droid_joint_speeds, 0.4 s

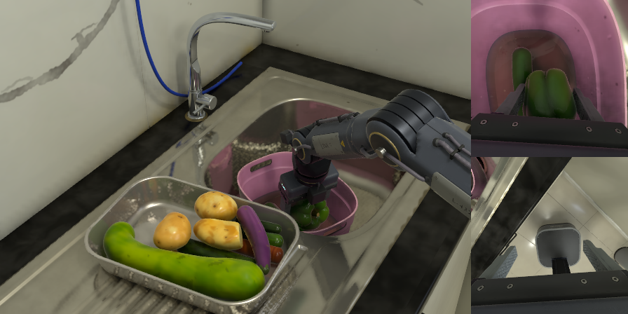R joints -32 42 11 80 -23 74 51, 441 61 1036, 0 0 -100, 0 -100 0, 110. L joints 22 72 0 47 -15 38 -3, 676 393 728, 29 -2 -96, 19 -98 8, 77. Torso joints 520. Camera -351 743 1652, 79 -16 -59, -21 -98 -2

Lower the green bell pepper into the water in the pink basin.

[0.00, 0.00, 0.00, 0.00, 0.00, 0.00, 0.00, 0.00, 0.00, 0.00, 0.00, -0.01, 0.00, 0.01, 0.00, 0.20, 0.000]
